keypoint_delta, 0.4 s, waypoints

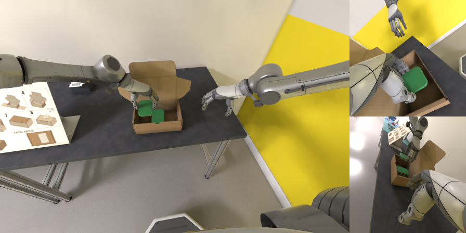R 185 448 435, -10 99 5, -91 -11 39, 87, tips 10 -1 134, 25 102 136, 7 103 136, -11 104 132. L -142 472 482, 0 100 0, -99 0 -15, 60, tips 12 -12 134, 25 -88 136, 6 -89 135, -11 -90 131. Base. Camera 1452, 0 75 67, 100 0 0

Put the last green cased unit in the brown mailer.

R501500500500500500500500500t500500500i500500500m500500500r500500500 L552501505515501507486500496t500470495i499518498m500508499r500504499 B500500500
